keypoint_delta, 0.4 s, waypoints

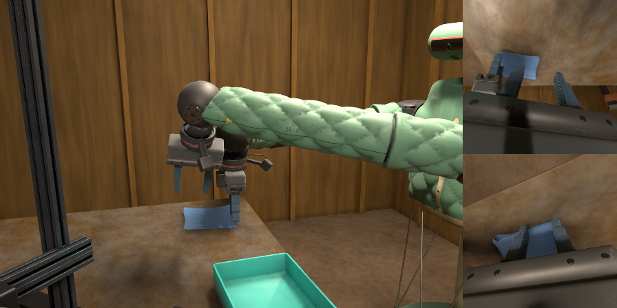R -1 385 989, 0 100 0, 8 0 -100, 39. L -93 263 847, -16 90 41, -99 -14 -8, 50. Camera 1240, -1 22 97, 100 2 0

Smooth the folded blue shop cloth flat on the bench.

R504515501 L500500500
